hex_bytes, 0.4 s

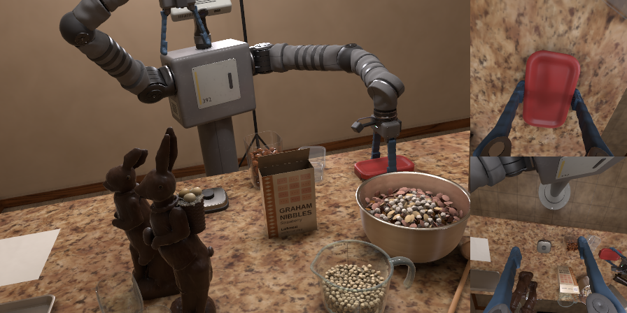R -180 210 1263, 0 100 0, 91 0 41, 124. L 383 626 1120, 0 100 0, -13 0 99, 98. Camera 645, -6 43 90, 99 13 0

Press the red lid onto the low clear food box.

8008008008008008000008A084B68382C8076FB49F
